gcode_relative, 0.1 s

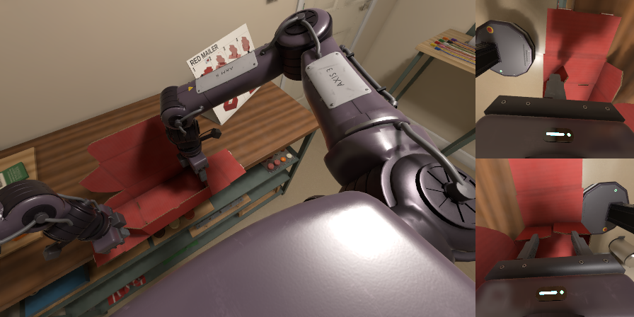R 470 -114 945, 0 0 -100, -100 -3 0, 66. L 410 168 925, 7 -5 -100, 100 3 7, 0. Base. Head -34 56. Camera 110 -38 1520, 47 -32 -83, -56 -83 0

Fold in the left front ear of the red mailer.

T1 G91 G1 X-0.6 Y-0.4 Z0.2 A0.0 B0.0 C0.0 S66.2
T2 G91 G1 X6.9 Y-15.8 Z0.3
